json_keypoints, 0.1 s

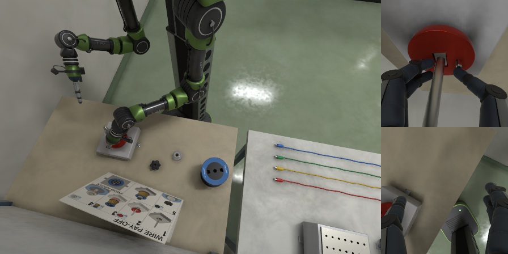R 473 -236 1065, 34 -6 -94, -45 -88 -11, 126, tips 0 -75 146, 12 74 147, -12 74 147. L 525 37 952, 12 -48 -87, 94 35 -6, 31, tips 0 23 143, 12 -25 146, -12 -25 145. Base. Camera 489 556 1836, -29 -27 -92, -67 74 -1
{"right": {"points": [432.8, -229.3, 1178.0, 506.6, -171.6, 1073.4, 440.2, -300.7, 1057.3], "thumb": [0.0, -74.9, 145.6], "index": [11.5, 73.7, 146.7], "middle": [-11.5, 73.7, 146.7]}, "left": {"points": [509.8, 93.8, 1056.6, 548.5, 45.4, 950.7, 500.7, 27.7, 953.6], "thumb": [0.0, 22.9, 142.9], "index": [11.5, -25.2, 145.5], "middle": [-11.5, -25.4, 145.3]}, "base": [0.0, 0.0, 0.000]}

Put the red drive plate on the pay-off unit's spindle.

{"right": {"points": [432.8, -229.0, 1178.1, 506.5, -171.4, 1073.3, 440.1, -300.5, 1057.4], "thumb": [0.0, -74.8, 145.6], "index": [11.5, 73.6, 146.8], "middle": [-11.5, 73.6, 146.8]}, "left": {"points": [509.3, 94.0, 1056.2, 553.9, 47.9, 949.9, 494.2, 25.7, 953.6], "thumb": [0.0, 33.9, 144.9], "index": [11.5, -37.2, 146.5], "middle": [-11.5, -37.4, 146.3]}, "base": [-0.2, -0.2, 0.000]}
